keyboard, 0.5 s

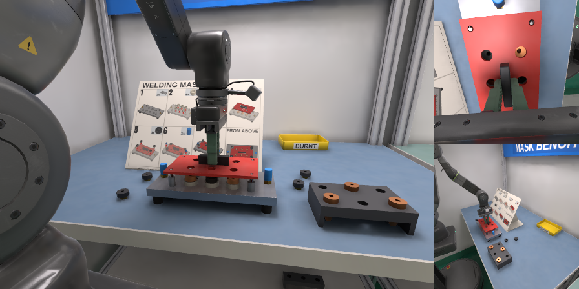R -11 169 480, -1 100 0, -18 0 -98, 14. Base. Camera 265, 0 28 96, 100 2 0

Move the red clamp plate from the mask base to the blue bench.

> d67 r28 w7 x14
